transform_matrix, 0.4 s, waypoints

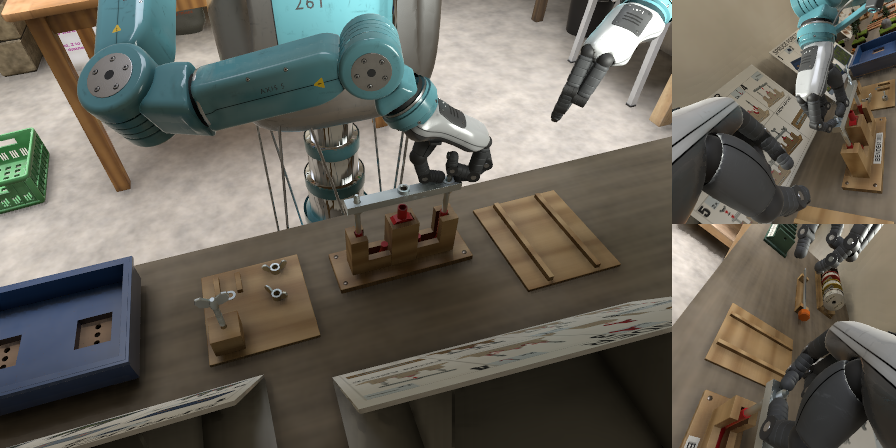R 428 75 137, 0 1 -100, 27 96 1, 3, tips 18 33 106, 19 58 108, 6 45 64. L 402 235 207, 1 -37 -93, -66 69 -29, 11, tips 15 -29 124, 15 -65 125, 6 -44 74. Base. Camera 856 -161 565, -68 12 -72, 24 97 -6
right matrix: -0.964 0.266 0.000 0.428 0.266 0.964 0.007 0.075 0.001 0.006 -1.000 0.137; gripper: 0.003; thumb: 0.018 0.033 0.106; index: 0.019 0.058 0.108; middle: 0.006 0.045 0.064
left matrix: -0.748 -0.663 0.013 0.402 -0.620 0.692 -0.370 0.235 0.237 -0.285 -0.929 0.207; gripper: 0.011; thumb: 0.015 -0.029 0.124; index: 0.015 -0.065 0.125; middle: 0.006 -0.044 0.074
base: 0.000 0.000 0.000

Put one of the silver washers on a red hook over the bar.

right matrix: -0.964 0.266 0.000 0.427 0.266 0.964 0.000 0.075 0.000 0.000 -1.000 0.137; gripper: 0.007; thumb: 0.018 0.030 0.107; index: 0.018 0.062 0.108
left matrix: -0.748 -0.664 0.013 0.402 -0.620 0.692 -0.370 0.235 0.237 -0.285 -0.929 0.207; thumb: 0.016 -0.029 0.124
